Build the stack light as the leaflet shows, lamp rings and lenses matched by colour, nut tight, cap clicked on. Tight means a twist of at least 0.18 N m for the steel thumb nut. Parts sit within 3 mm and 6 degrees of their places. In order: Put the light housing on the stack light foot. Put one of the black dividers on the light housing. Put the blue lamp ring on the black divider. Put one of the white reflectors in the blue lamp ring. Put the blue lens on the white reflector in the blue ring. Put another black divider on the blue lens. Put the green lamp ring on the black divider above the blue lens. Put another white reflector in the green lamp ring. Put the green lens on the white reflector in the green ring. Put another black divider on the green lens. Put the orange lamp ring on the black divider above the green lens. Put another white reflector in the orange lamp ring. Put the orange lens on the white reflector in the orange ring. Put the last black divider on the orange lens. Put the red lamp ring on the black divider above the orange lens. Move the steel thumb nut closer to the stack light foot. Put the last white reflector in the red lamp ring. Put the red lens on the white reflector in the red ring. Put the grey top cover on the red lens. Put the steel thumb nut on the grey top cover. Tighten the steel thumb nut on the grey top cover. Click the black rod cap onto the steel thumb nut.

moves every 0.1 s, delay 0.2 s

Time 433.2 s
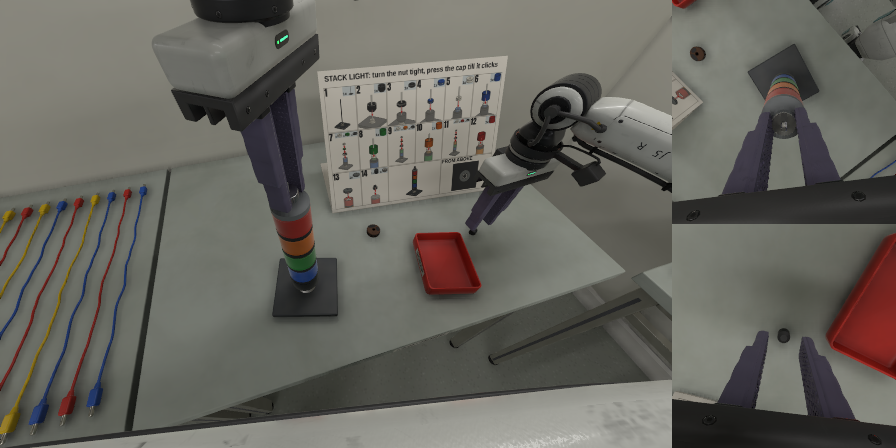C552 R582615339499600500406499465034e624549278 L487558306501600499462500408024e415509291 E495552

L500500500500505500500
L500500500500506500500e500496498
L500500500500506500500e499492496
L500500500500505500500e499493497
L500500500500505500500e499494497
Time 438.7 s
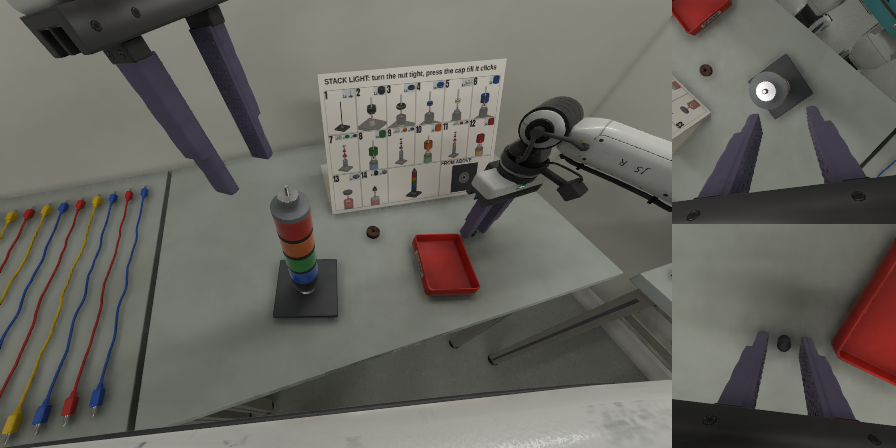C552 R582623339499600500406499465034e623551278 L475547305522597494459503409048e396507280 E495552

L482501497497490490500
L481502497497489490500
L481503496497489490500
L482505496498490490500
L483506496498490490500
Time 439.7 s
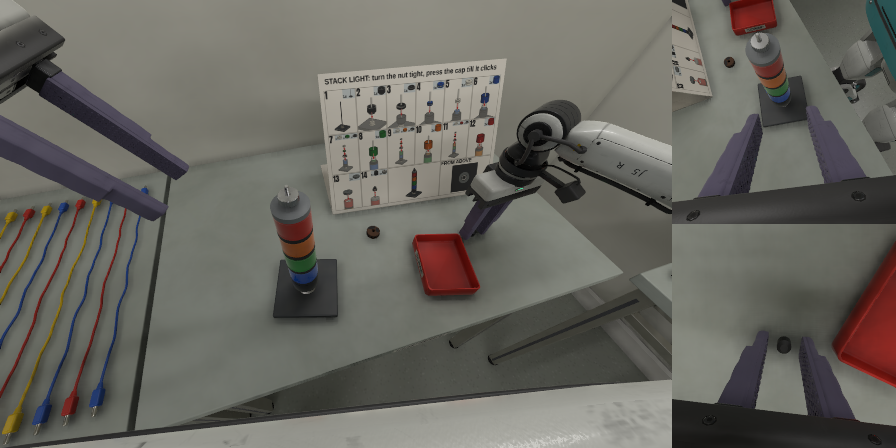C552 R582624339499600500406499465034e623551278 L457552301558581502499504400048e370526252 E495552

L487507497500492493500
L489506497499493494500
L491504498499496495500
L494503499500497497500
hold
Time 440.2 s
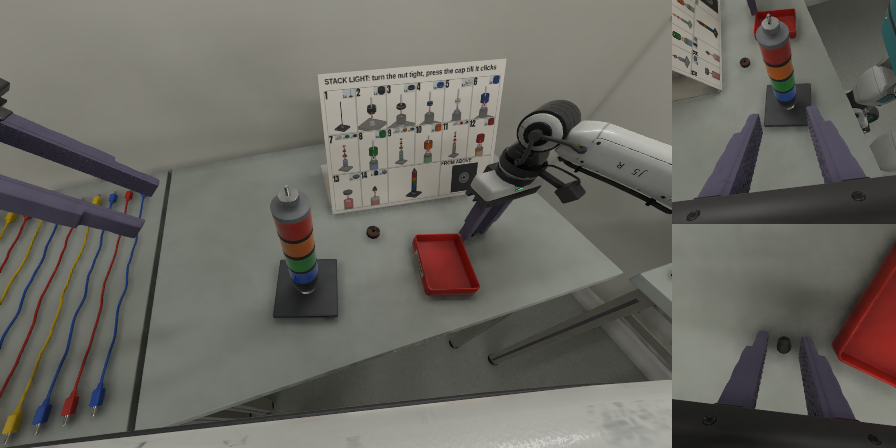C552 R582624339499600500406499465034e623551278 L449555299570571512514502401048e364532231 E495552

hold
L499500500
L499500500500500499500
hold
hold
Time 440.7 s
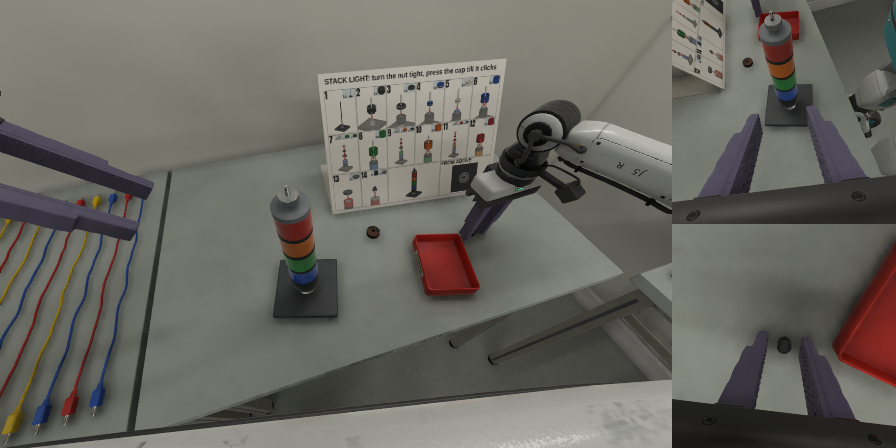C552 R582624339499600500406499465034e623551278 L448556299570570513516502401048e364533229 E495552

R500500500500500500466
hold
hold
hold
hold
hold
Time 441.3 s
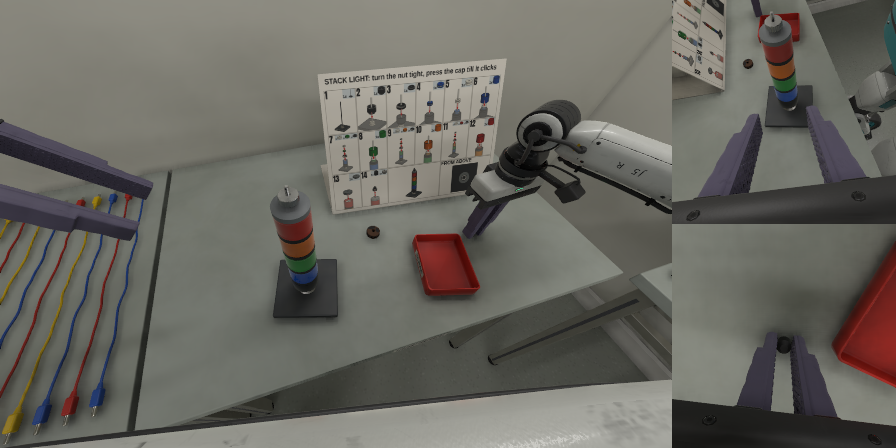C552 R582624339499600500406499465014e623551278 L448556299571570513516502401048e364533229 E495552

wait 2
R500494500
R500487500500499500500
R500480500
R500474500500499500500
R499469500500498500500
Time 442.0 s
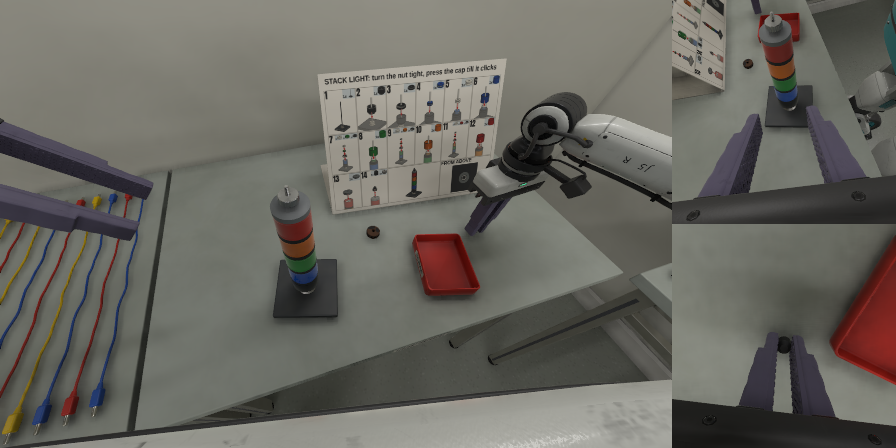C552 R582618339499600500407499464014e624550278 L448556299571570513516502401048e364533229 E495552

R499466499500497500500
R496466498499497500500
R493467497499496500500
R489469495499495500500
R485470493500494500500
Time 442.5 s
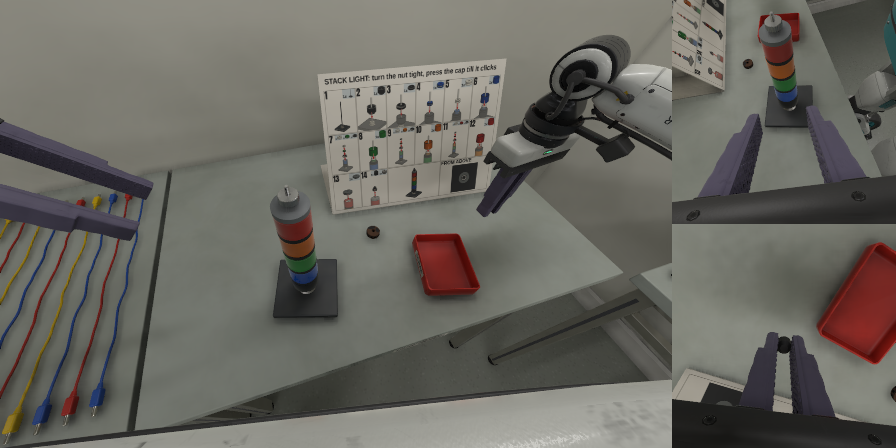C552 R580600338499600500409499459014e623545280 L448556299571570513516502401048e364533229 E495552

R482472492500493500500e494488509
R479474492499492500500e493482511
R476476491499491500500e493479510 Le500500501
R475476490500491500500e492478509 Le500499500
R475477490500491500500e492476508
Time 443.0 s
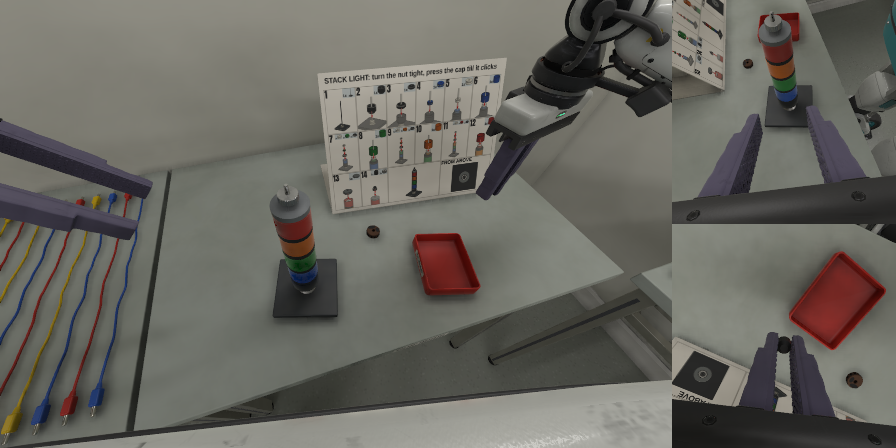C552 R569584334500600500416499446014e620536284 L448555299571570513516502401048e364533229 E495552

R475478490500491500500e490475508
R474478491499491501500e489474508
R475478490499491501500e488477508
R475478490500491500500e487477507
R474479490500491500500e485480508
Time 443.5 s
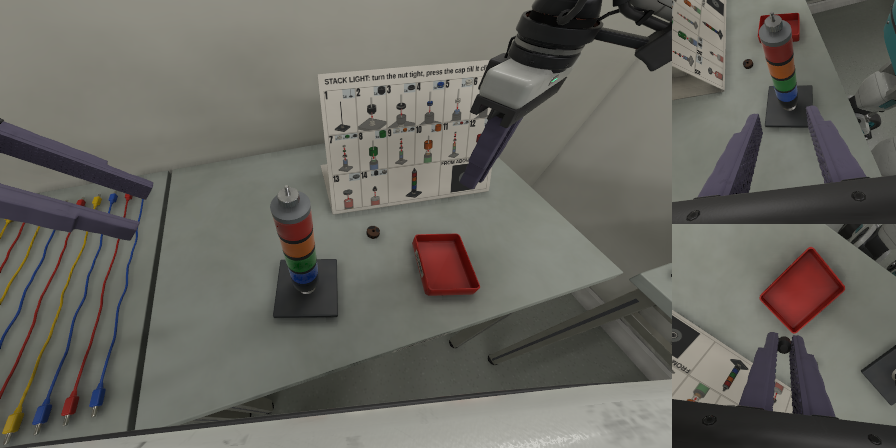C552 R555573329499600499427499432014e614523289 L448556299571570513516502401048e364533229 E495552

R473479490500490500500e484481508
R474481490500489501500e483479506
R473482491500489501500e482480506
R471482491499489500500e479479506
R471483491499489500500e478478505
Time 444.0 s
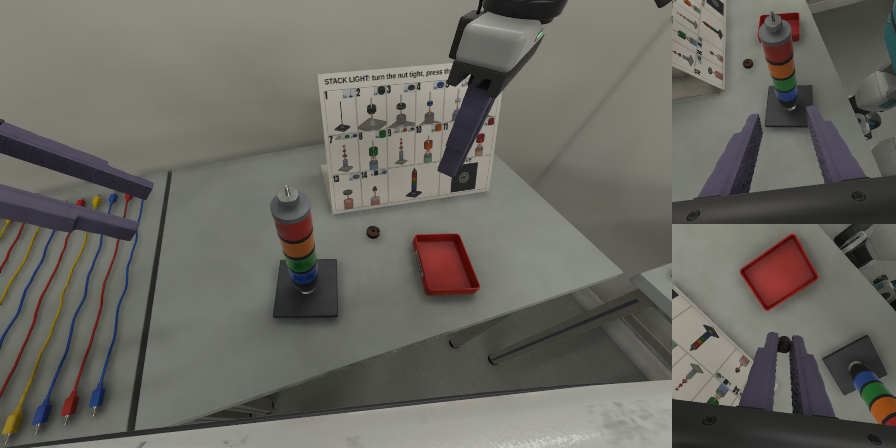C552 R542562324500600500440500420014e607513292 L448556299571570513516502401048e364533229 E495552

R471484491500488500500e478483506
R470486491500487501500e477488508
R469488491500487501500
R468488491500487500500
R468488490500487500500e473486503
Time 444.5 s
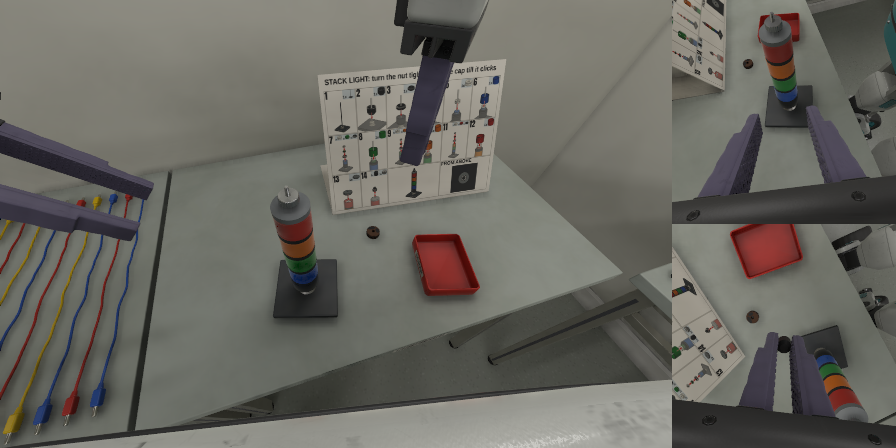C552 R523553319500600499462499407014e591503297 L448556299571570513516502401048e364533229 E495552

R468490490500487501500e474482499
R468493490500488501500e474487500
R468496490500490500500
R467499489500492500500
R469503489500493501500
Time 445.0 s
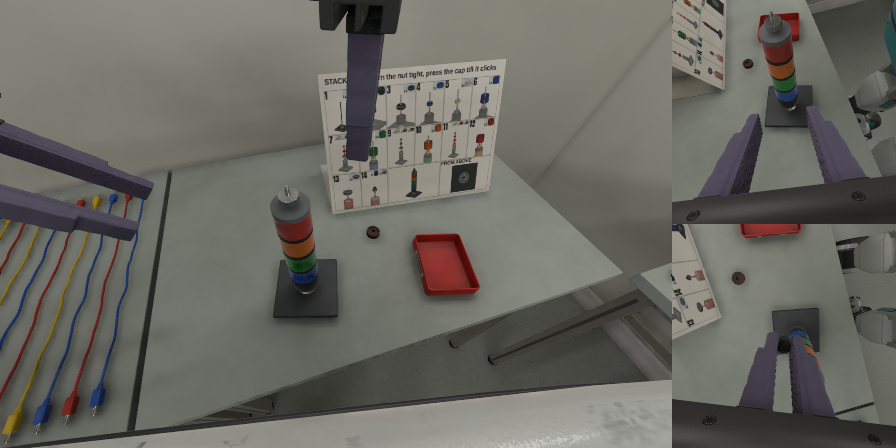C552 R507548314500600499483499401014e579496298 L448556299571570513516502401048e364533229 E495552

R472505489501495501500
R477505491501496501500
R481504492500497500500
R486504494499498500500
R490503496500498501500
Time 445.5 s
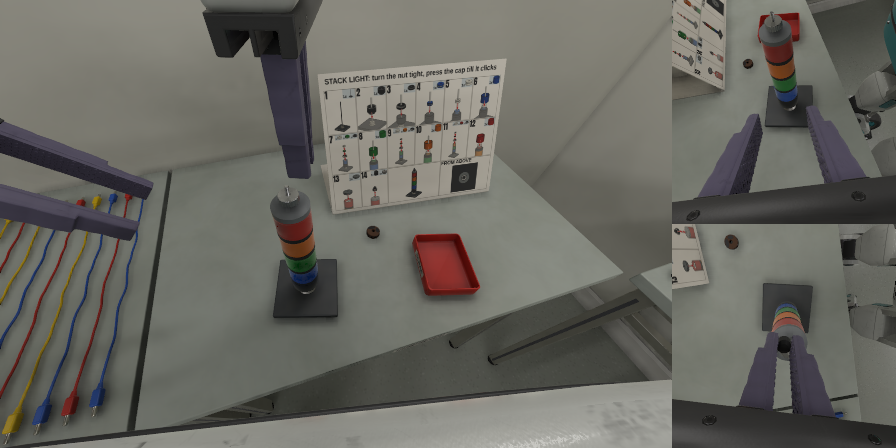C552 R490550308500600500494500400014e563495300 L448556299571570513516502401048e364533229 E495552

R495501498
hold
R500500500
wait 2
R500502500
R500503500
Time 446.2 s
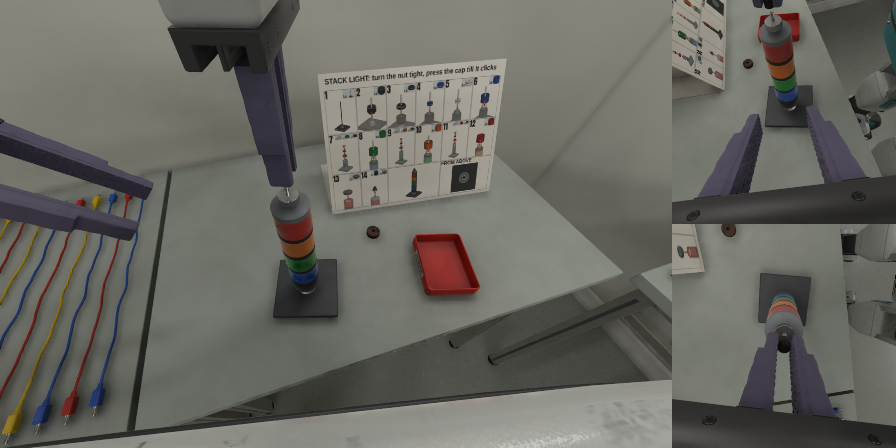C552 R488551307499600500496500400014e561495300 L448556299571570513516502401048e364533229 E495552

R500504500
R500504500
R500504500
R500503500
R500502500
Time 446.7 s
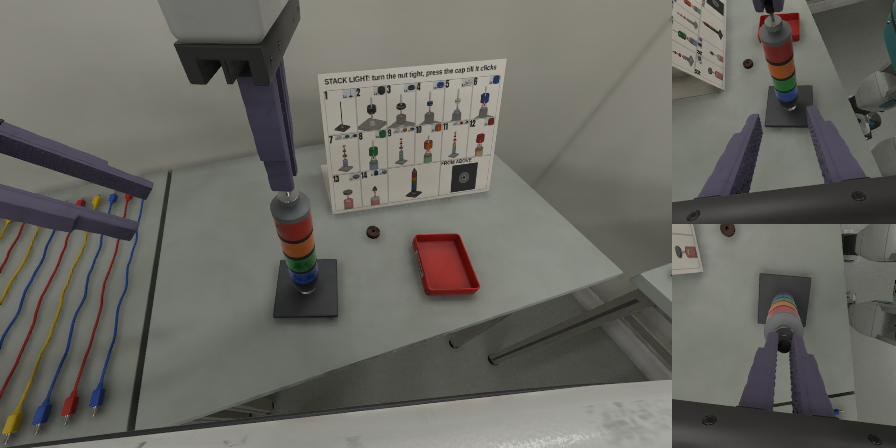C552 R488553307500600499496499400014e561496300 L448556299571570513516502401048e364533229 E495552

R500502500
R500502500
R500502500
R500502500
R500502500
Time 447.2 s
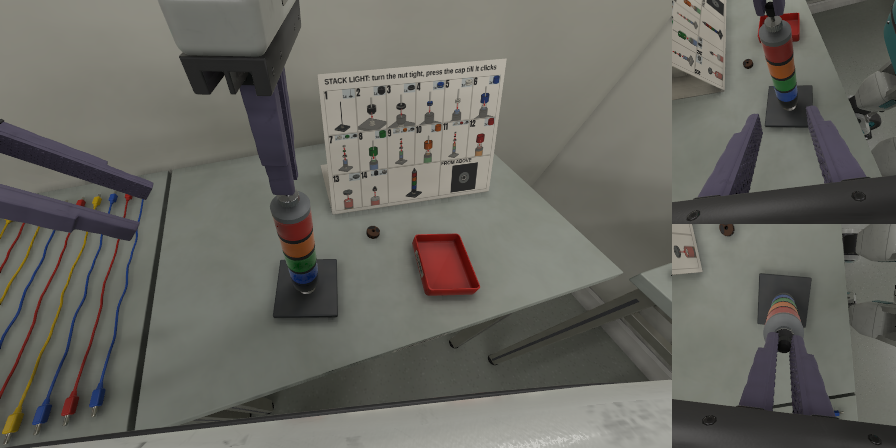C552 R488554307500600500496500400014e561497301 L448556299571570513516502401048e364533229 E495552

hold
R500502500
hold
R500502500
hold
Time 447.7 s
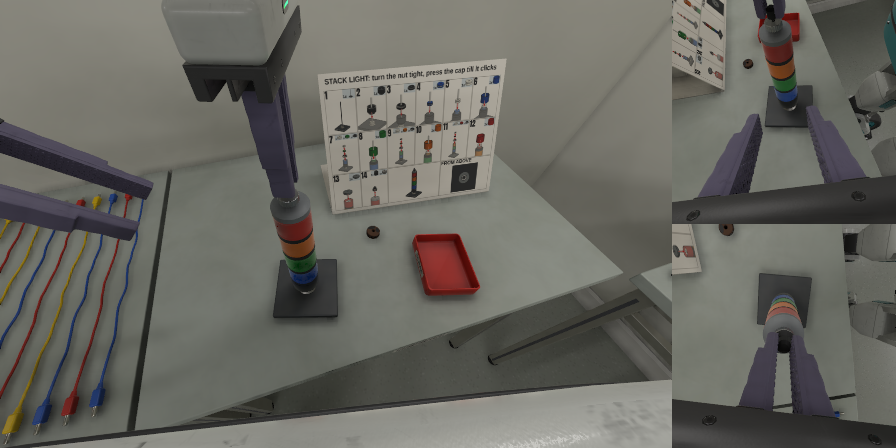C552 R488555307500600500496500400014e561497301 L448556299571570513516502401048e364533229 E495552

R501501501
R501502501
R500503500
hold
R500504500
R500505500
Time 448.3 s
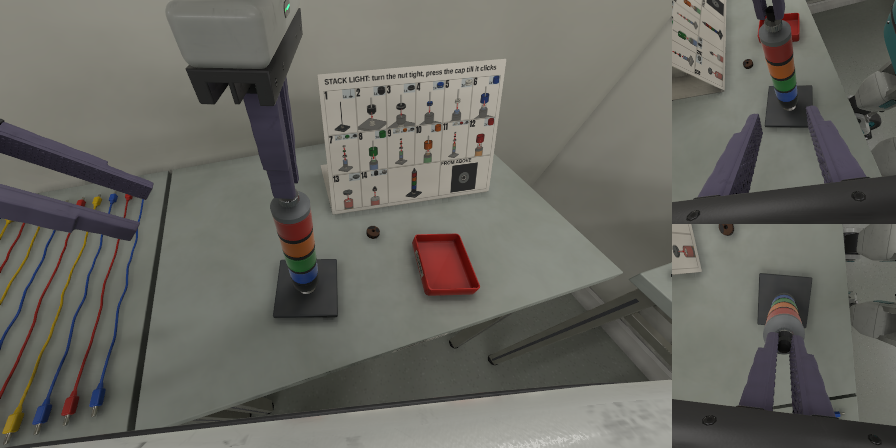C552 R488555307499600500496500400014e561497301 L448556299571570513516502401048e364533229 E495552

hold
R501506500
R501506500
R501507500
hold
R501508500
R501509500
R501510500499500499500
hold
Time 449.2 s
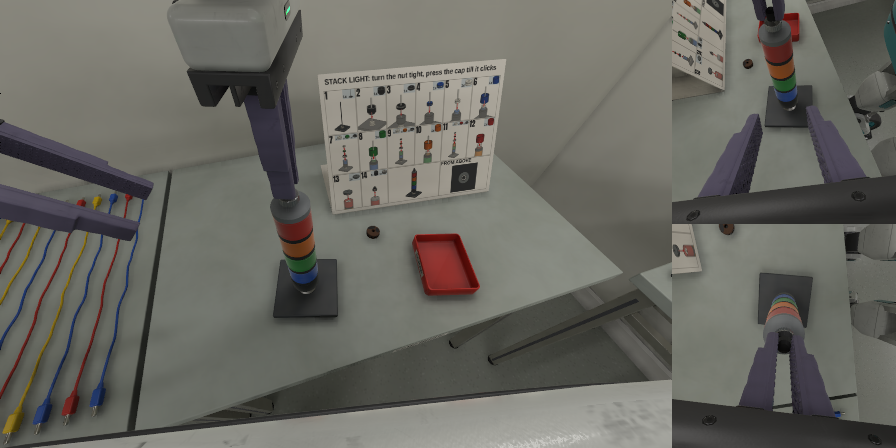C552 R488555308499600500496500400014e562498301 L448556299571570513516502401048e364533229 E495552

R501511500
R501512500
hold
hold
hold
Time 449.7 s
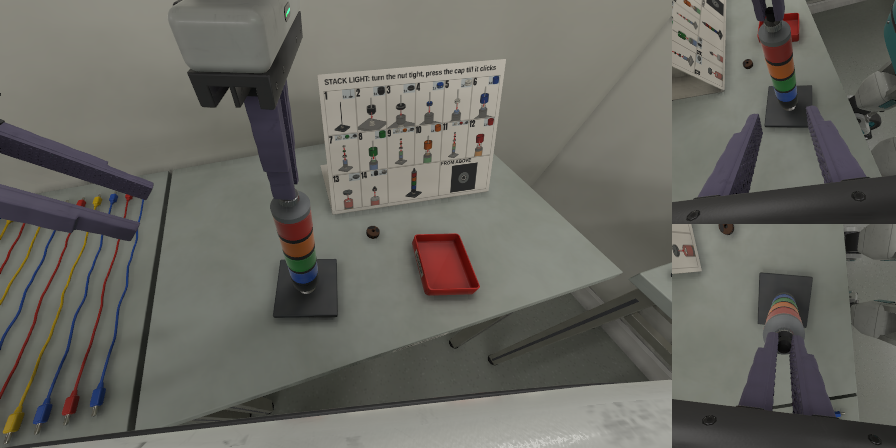C552 R487556308499600500496500400014e561498302 L448556299571570513516502401048e364533229 E495552

R501509500
R501508500
R501507500
R501505500
hold
R501504500
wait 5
R501503500
R501502500
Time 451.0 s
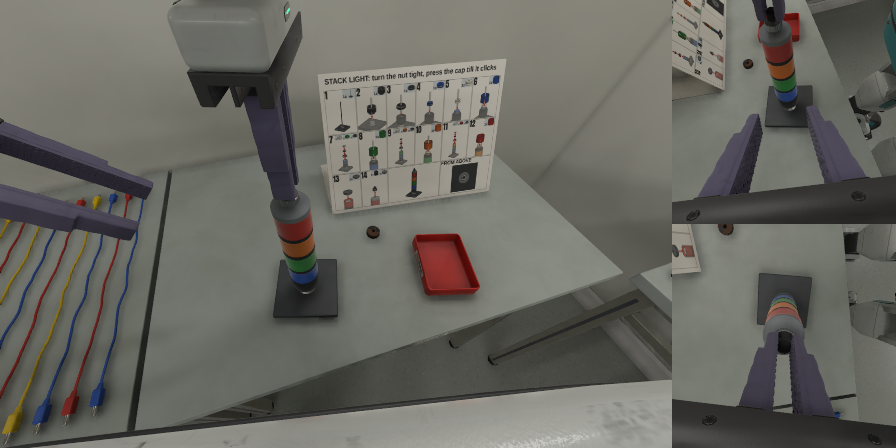C552 R488556307499600499496499400014e561498301 L448556299571570513516502401048e364533229 E495552

hold
R501501500
hold
hold
hold
hold
hold
hold
hold
R501500500
hold
R501499500
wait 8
R500498500
hold
hold
R500497500
hold
hold
hold
hold
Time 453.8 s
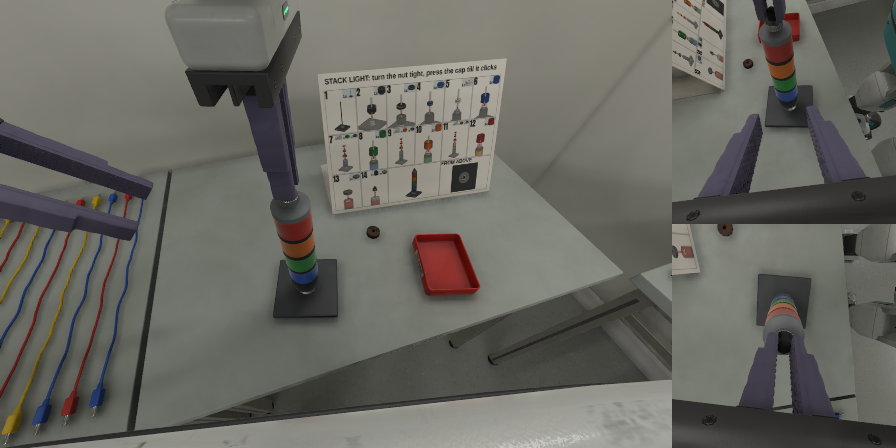C552 R488556307500600499496499400014e561498301 L448556299571570513516502401048e364533229 E495552

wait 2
R500499500
R500497500
R500496499
R500496499
R500496500
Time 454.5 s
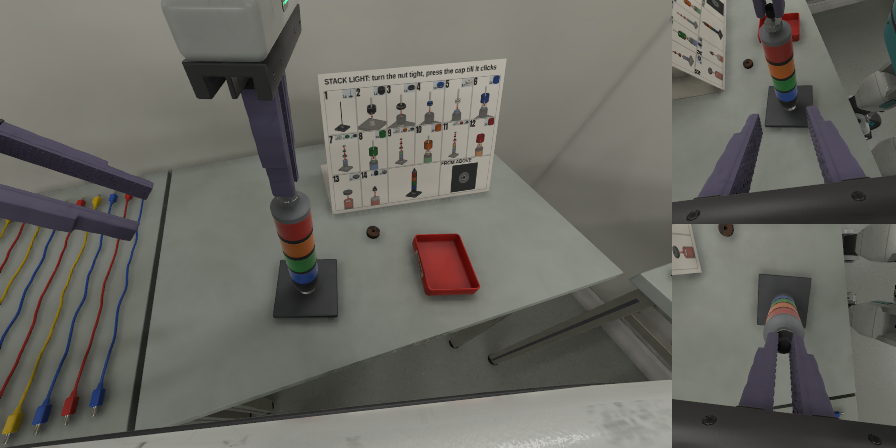C552 R488554307500600499496499400014e561497301 L448556299571570513516502401048e364533229 E495552

R500497500
R500498500
R500498500
hold
hold
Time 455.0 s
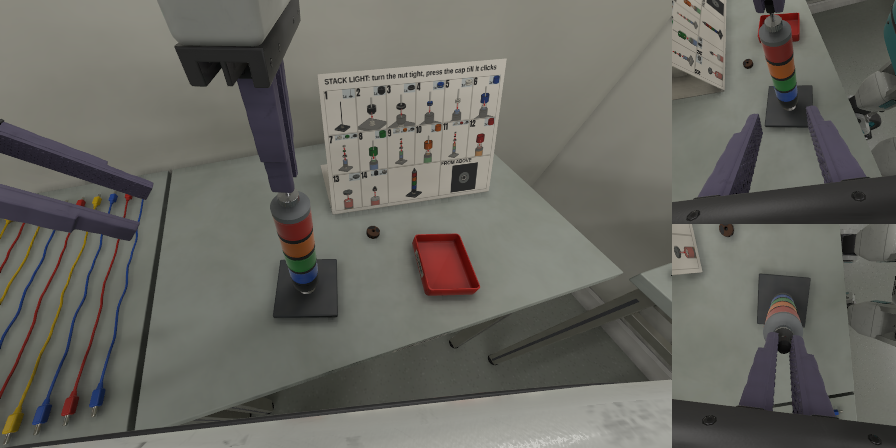C552 R488552307500600499496499400014e561496300 L448556299571570513516502401048e364533229 E495552

hold
R500501500
R500502500
R500503500
R500503500
R500503500
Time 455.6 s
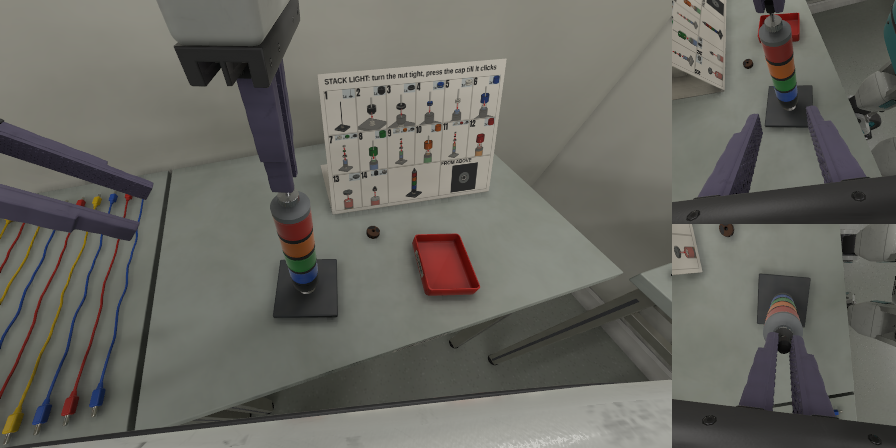C552 R488553307500600499496499400014e561497301 L448556299571570513516502401048e364533229 E495552

R500502500
R500502500
R500502500
R500502500
R500502500
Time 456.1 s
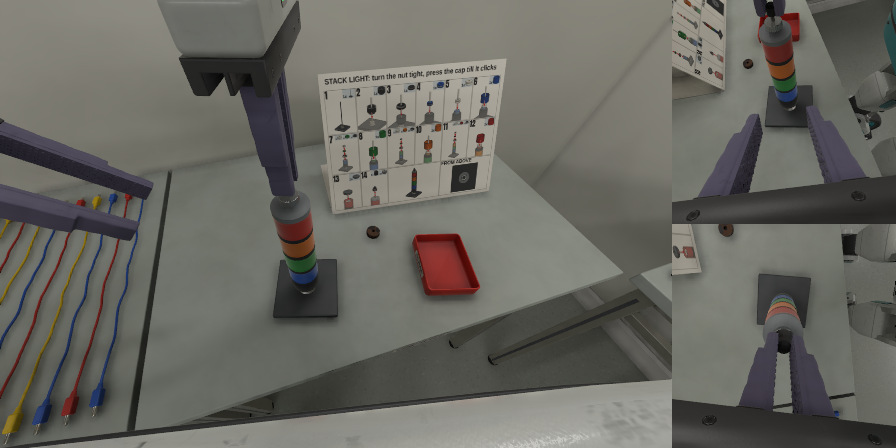C552 R488554307500600499496499400014e561497301 L448556299571570513516502401048e364533229 E495552

R500502500
hold
R500502500
hold
R501501500
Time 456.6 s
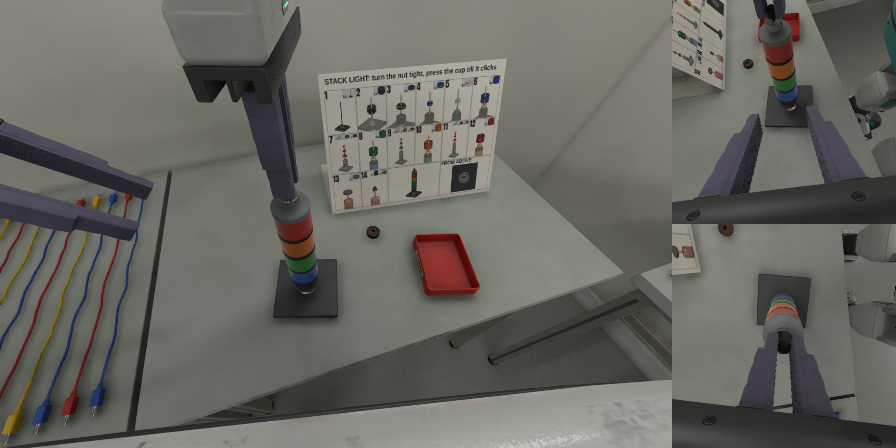C552 R488555307500600499496499400014e561497301 L448556299571570513516502401048e364533229 E495552

R501501500
R500502500
R500503500
hold
R500504500
R500505500
R500506500
hold
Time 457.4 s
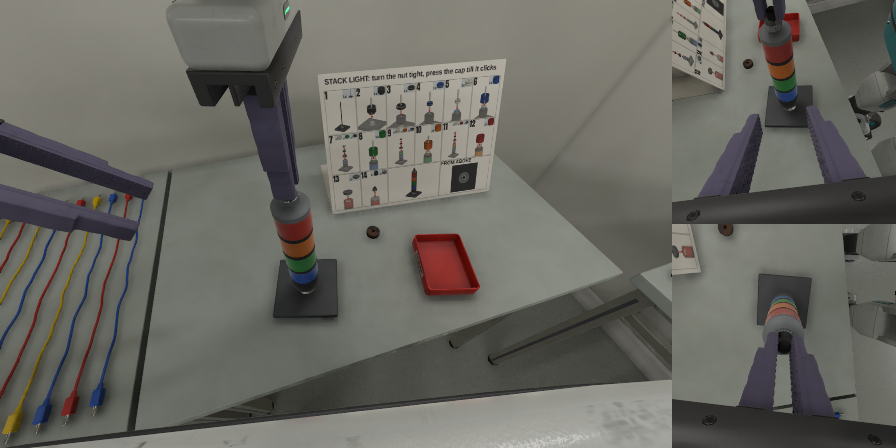C552 R488556307499600500496499400014e561498301 L448556299571570513516502401048e364533229 E495552

R501506500
R501507500
R501508500
hold
R501509500
R501510500
hold
R501511500
R501512500
R501513500
hold
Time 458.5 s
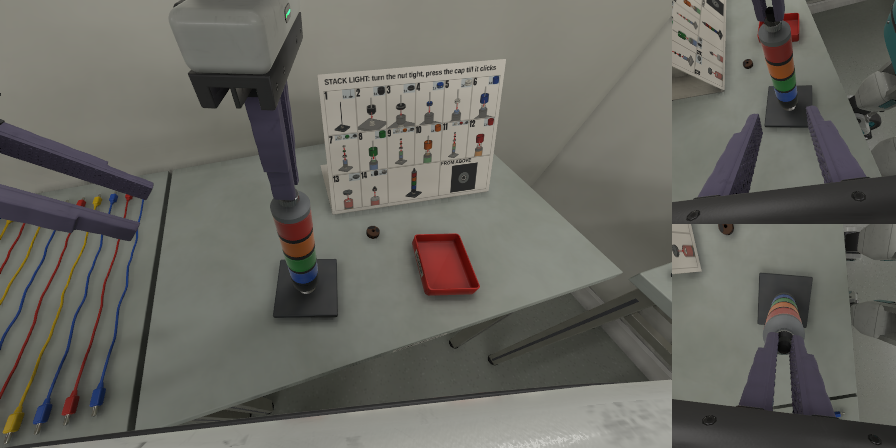C552 R488556308499600500496500400014e561498302 L448556299571570513516502401048e364533229 E495552

R501512500
hold
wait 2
R500509500
R500507500
R500505500
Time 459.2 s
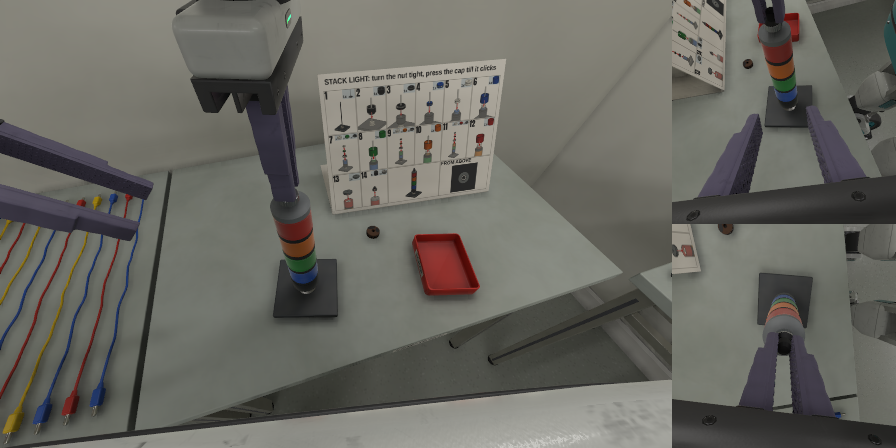C552 R487556308499600500496500400014e561498302 L448556299571570513516502401048e364533229 E495552

R500503500
R500502500
R500500500
hold
hold
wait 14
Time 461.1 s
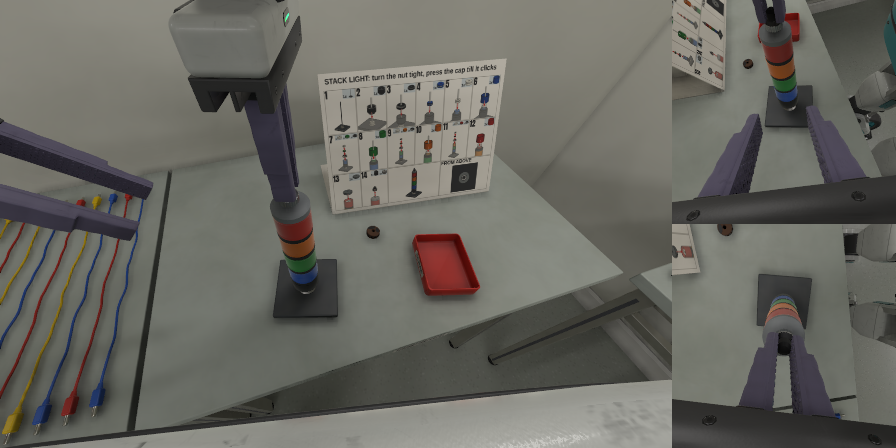C552 R488556307500600499496499400014e561498301 L448556299571570513516502401048e364533229 E495552

hold
hold
R500499500
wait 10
R500500500500500500540e501496498
R500500500500500500540
R500500500500500500540
R500500500500500500540
R500500500500500500540
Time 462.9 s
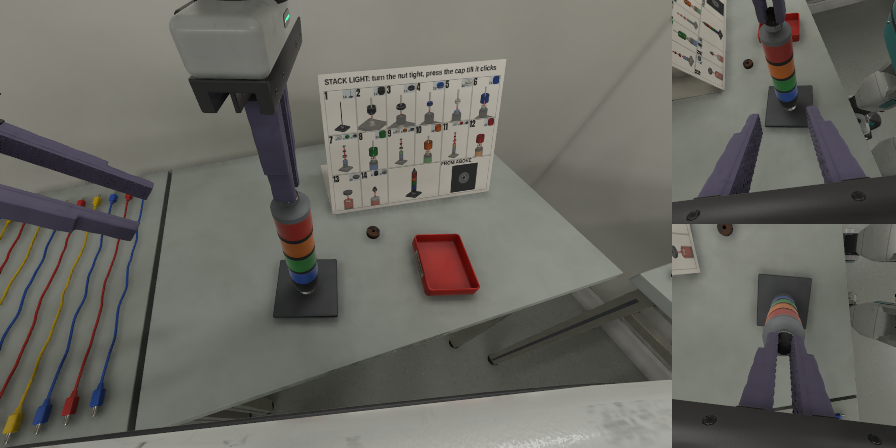C552 R488557307500600499496499400014e561497301 L448556299571570513516502401048e364533229 E495552

R500501500500500500525
hold
R500500500
hold
hold
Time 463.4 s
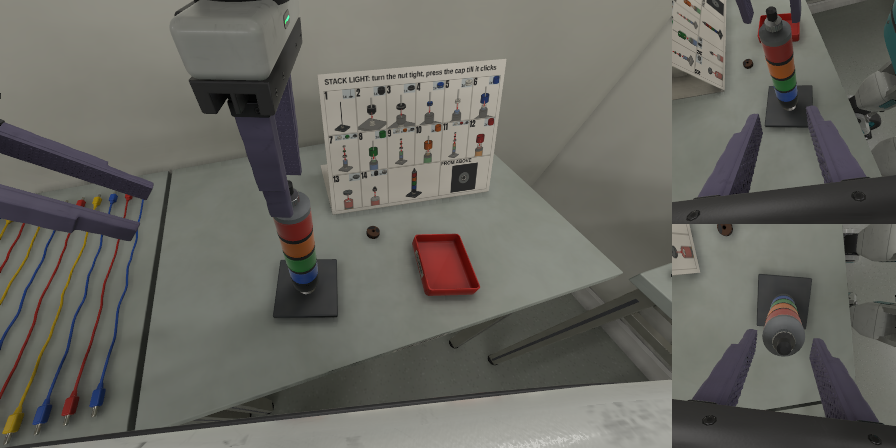C552 R488557307500600499496499400060e561497301 L448556299571570513516502401048e364533229 E495552

hold
R500494500
R501488500
R502481500
R506478500500501501503
R516484502500504503500
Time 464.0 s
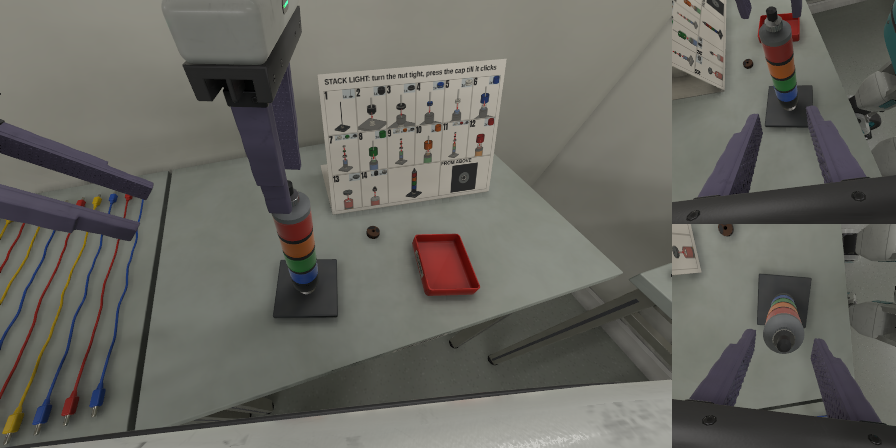C552 R488553307500600499496499400060e561495300 L448556299571570513516502401048e364533229 E495552

R526492504501506505506
R531497505501506505500
R531500504501507505500
R530502504501507506500
R531502505501507506503
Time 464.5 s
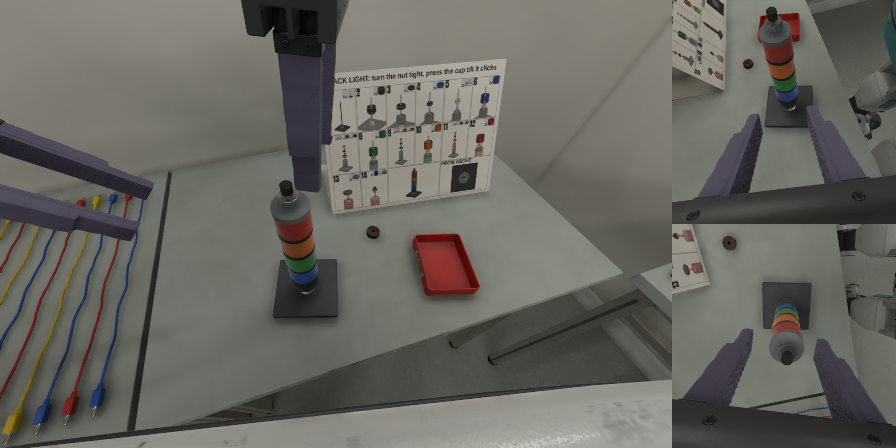C552 R500547309492600501487500401066e579496298 L448556299571569513516502401048e364533229 E495552

R532503505501507505500
R531505505501507505500
R530507505501508506500
R530508505501508506500e538514481
R530510504502508505500
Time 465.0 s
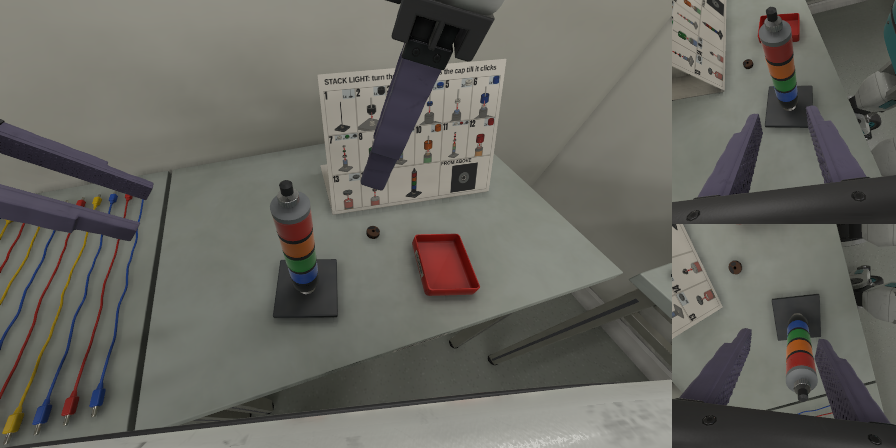C552 R517549311481598506473500404069e602504292 L448556299571569513516502401048e364533229 E495552

R529510504502508505504
R527510504502508506500
R525510504502508505500
R522509503502506504500
R517507503502505503504
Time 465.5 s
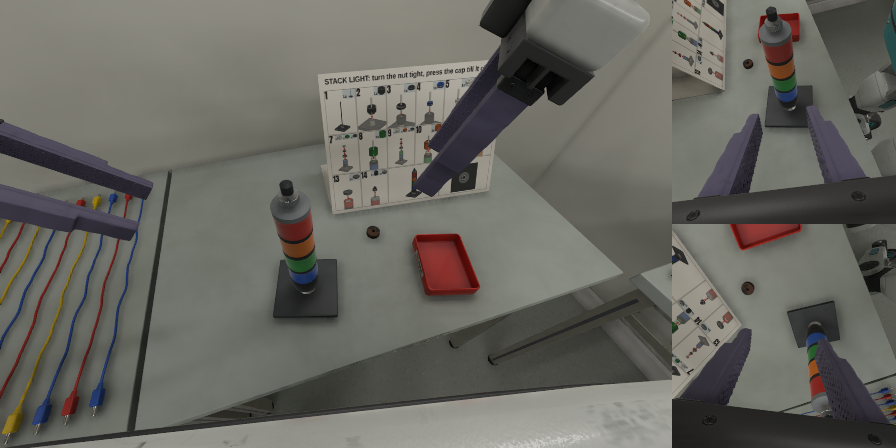C552 R531554314472595513460500408069e617511282 L448556299571569513516502401048e364533229 E495552

R513505502501504502497
R509503501500503502500
R505501501
hold
hold
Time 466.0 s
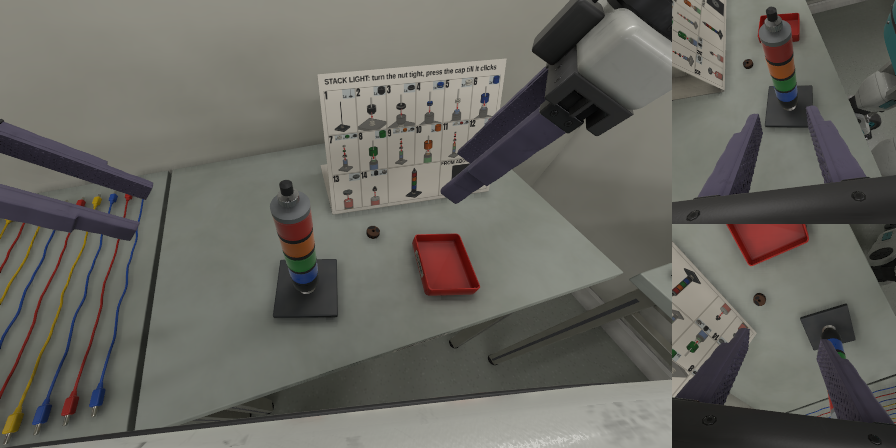C552 R541557315467593518451499413070e626518272 L448556299571569513516502401048e364533229 E495552

hold
hold
hold
hold
hold
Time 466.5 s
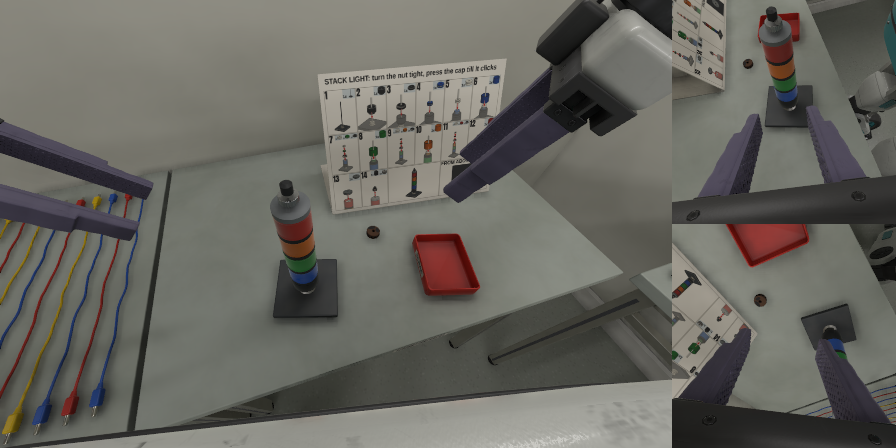C552 R541557315467593518451500413070e626518273 L448556299571570513516502401048e364533229 E495552

hold
hold
hold
hold
hold
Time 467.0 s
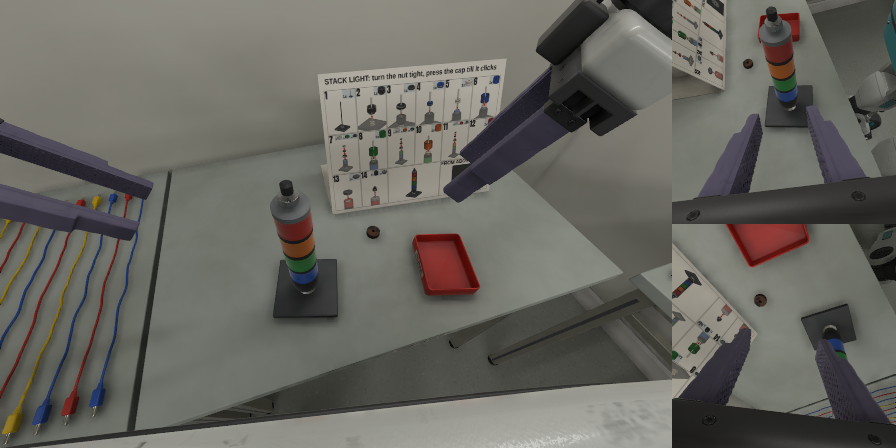C552 R541557315467593518451500413070e626518273 L448556299571570513516502401048e364533229 E495552

done
